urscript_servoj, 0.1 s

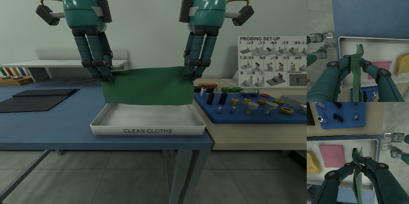R joints 93 51 -69 106 88 -87 -107, 463 -91 1001, 14 5 -99, -99 -1 -14, 0, tips 0 -8 146, 12 5 147, -12 5 148. L joints 127 55 -116 108 110 -55 -113, 460 118 1001, 14 -5 -99, 99 0 14, 0, tips 0 9 147, 12 -7 148, -12 -7 148. Torso joints 480. Base. Head 0 29. Camera 199 0 1062, 88 0 -48, 0 -100 0
servoj([1.6184, 0.8966, -1.2001, 1.8420, 1.5387, -1.5217, -1.8605]) # right
rq_move(255) # right
set_thumb([0.000, -0.008, 0.146]) # right
set_index([0.012, 0.005, 0.147]) # right
set_middle([-0.012, 0.005, 0.148]) # right
servoj([2.2137, 0.9524, -2.0211, 1.8861, 1.9177, -0.9626, -1.9763]) # left
rq_move(255) # left
set_thumb([0.000, 0.009, 0.147]) # left
set_index([0.012, -0.007, 0.148]) # left
set_middle([-0.012, -0.007, 0.148]) # left
set_torso([0.480])
set_base([0.000, 0.000, 0.0000])
set_head([0.0000, 0.4977])

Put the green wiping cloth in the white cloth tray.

servoj([1.6197, 0.8943, -1.2006, 1.8413, 1.5387, -1.5228, -1.8586]) # right
set_thumb([0.000, 0.010, 0.137]) # right
set_index([0.012, -0.008, 0.141]) # right
set_middle([-0.012, -0.011, 0.140]) # right
servoj([2.2136, 0.9553, -2.0216, 1.8880, 1.9170, -0.9619, -1.9772]) # left
set_thumb([0.000, -0.010, 0.137]) # left
set_index([0.012, 0.008, 0.141]) # left
set_middle([-0.012, 0.008, 0.141]) # left
set_base([0.001, -0.010, 0.0000])
